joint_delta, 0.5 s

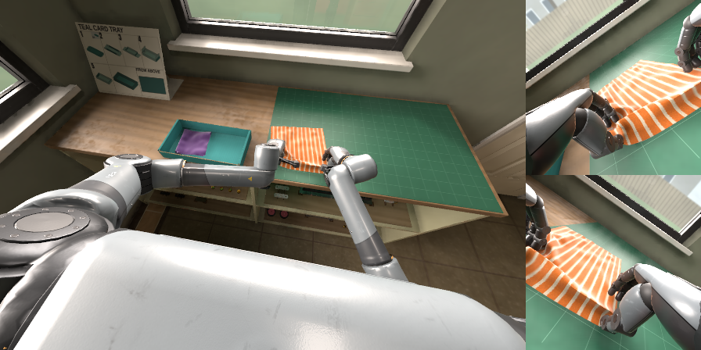R joints -1 19 -23 109 1 -59 32, 550 -176 823, 12 11 -99, 99 0 13, 38, tips 17 19 124, 26 73 125, 6 73 124, -15 73 121. L joints 40 39 -76 104 3 -65 92, 549 18 821, 12 -10 -99, -99 0 -12, 23, tips 17 -30 122, 25 -68 124, 6 -69 124, -14 -67 121. Torso joints 684. Base. Head 10 60. Camera 115 12 1422, 49 9 -87, 17 -98 0

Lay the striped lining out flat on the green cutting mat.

R481503499516495504499501t498500500i500500500m500499500r500500500 L491499497511488491505501t500503501i500500500m500502500r500505500 B500500500 E499500
